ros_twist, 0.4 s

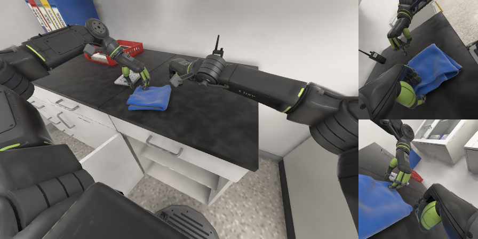R 515 268 945, 27 46 -84, 43 73 54, 0, tips 21 44 80, 17 48 124, 6 43 75, -10 40 66, -22 39 60. L 459 411 914, 0 0 -100, -38 92 0, 35, tips 15 -22 124, 21 -72 125, 4 -72 125, -12 -72 121, -28 -74 109. Camera 95 38 1194, 64 30 -71, 42 -91 0

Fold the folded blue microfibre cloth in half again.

right_twist: {linear: {x: 0.000, y: 0.000, z: 0.000}, angular: {x: 0.00, y: 0.00, z: 0.00}}
right_gripper: {position: 0.000}
right_thumb: {thumb_x: 0.000, thumb_y: 0.000, thumb_z: 0.000}
right_index: {index_x: 0.000, index_y: 0.000, index_z: 0.000}
right_middle: {middle_x: 0.000, middle_y: 0.000, middle_z: 0.000}
right_ring: {ring_x: 0.000, ring_y: 0.000, ring_z: 0.000}
right_little: {little_x: 0.000, little_y: 0.000, little_z: 0.000}
left_twist: {linear: {x: -0.008, y: -0.001, z: 0.031}, angular: {x: -0.07, y: -0.02, z: -0.01}}
left_gripper: {position: 0.039}
left_thumb: {thumb_x: 0.000, thumb_y: 0.000, thumb_z: 0.000}
left_index: {index_x: 0.000, index_y: 0.000, index_z: 0.000}
left_middle: {middle_x: 0.000, middle_y: 0.000, middle_z: 0.000}
left_ring: {ring_x: 0.000, ring_y: 0.000, ring_z: 0.000}
left_little: {little_x: 0.000, little_y: 0.000, little_z: 0.000}
